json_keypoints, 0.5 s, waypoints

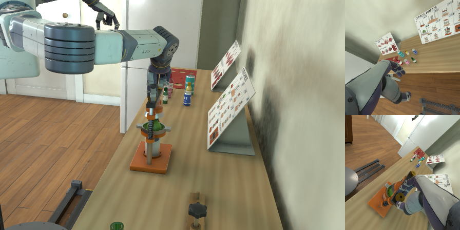R 447 -295 275, -2 0 -100, 37 93 -1, 18, tips 14 29 124, 25 63 126, 5 62 124, -10 41 57, -22 41 52. L 471 328 383, 0 0 -100, -100 0 0, 52, tips 15 -13 124, 24 -80 125, 7 -80 125, -10 -40 66, -21 -39 60. Base. Camera 34 -1243 636, 43 82 -38, 90 -44 7
{"right": {"points": [450.0, -295.2, 395.3, 440.1, -312.8, 275.4, 454.5, -277.1, 275.2], "thumb": [13.8, 29.0, 124.0], "index": [24.6, 62.6, 126.0], "middle": [5.4, 62.4, 124.4], "ring": [-9.7, 40.8, 56.9], "little": [-21.6, 41.2, 51.8]}, "left": {"points": [470.3, 327.8, 502.6, 434.7, 328.2, 382.4, 507.0, 328.1, 382.7], "thumb": [14.7, -12.8, 124.4], "index": [23.8, -80.0, 125.4], "middle": [6.6, -80.1, 125.3], "ring": [-9.7, -40.2, 65.7], "little": [-21.0, -38.6, 59.9]}, "base": [0.0, 0.0, 0.000]}

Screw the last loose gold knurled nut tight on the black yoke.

{"right": {"points": [449.1, -295.5, 395.2, 435.3, -296.6, 275.4, 458.4, -291.9, 275.0], "thumb": [19.8, 51.1, 117.0], "index": [21.9, 49.0, 121.7], "middle": [5.3, 54.4, 121.0], "ring": [-10.2, 43.3, 55.4], "little": [-21.5, 41.9, 51.1]}, "left": {"points": [470.1, 327.6, 502.7, 434.4, 328.2, 382.6, 506.9, 328.1, 382.9], "thumb": [14.7, -12.9, 124.4], "index": [24.3, -79.9, 125.4], "middle": [6.5, -80.2, 125.2], "ring": [-9.8, -40.1, 65.5], "little": [-20.7, -38.6, 60.0]}, "base": [0.0, 0.1, 0.000]}
